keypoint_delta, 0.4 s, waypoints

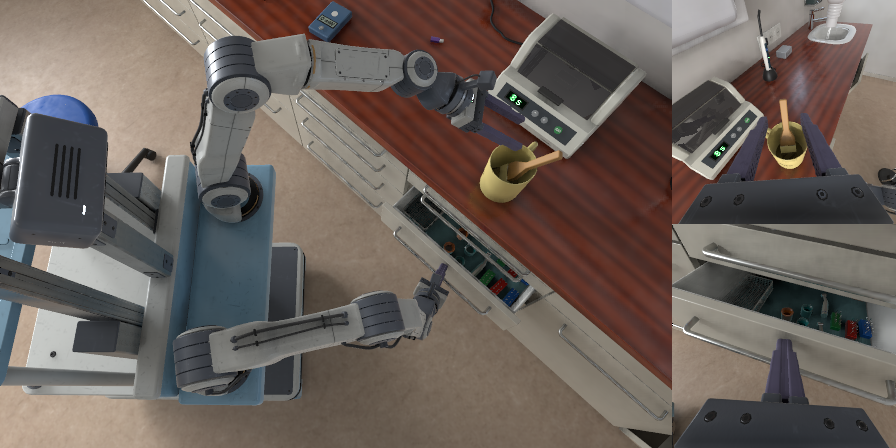R 220 1306 318, 41 58 71, 86 1 -50, 0. L 290 796 457, 83 52 -18, -21 0 -98, 48. Camera 1418, -6 94 33, 100 6 0

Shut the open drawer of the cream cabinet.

R562501560499500502507500497 L501500500499501500499501500
